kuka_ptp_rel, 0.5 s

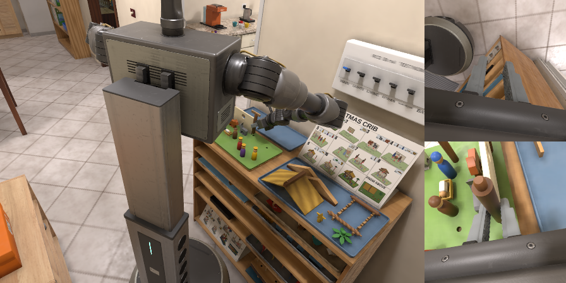R joints 56 38 -92 81 -18 3 57, 587 -142 92, 35 68 -65, 89 -46 0, 16. L joints 78 56 -106 110 -67 -15 49, 421 381 134, 0 0 -100, 100 -4 0, 25. Torso joints 934. Base. Camera -609 -432 862, 73 33 -59, 43 -90 4

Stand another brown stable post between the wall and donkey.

R: PTP_REL {A1 -0.84, A2 -1.06, A3 -0.20, A4 -3.09, A5 0.07, A6 1.72, A7 -0.71}
R: GRIP(0.5)
L: PTP_REL {A1 -0.01, A2 0.00, A3 0.00, A4 -0.08, A5 0.03, A6 0.04, A7 -0.08}
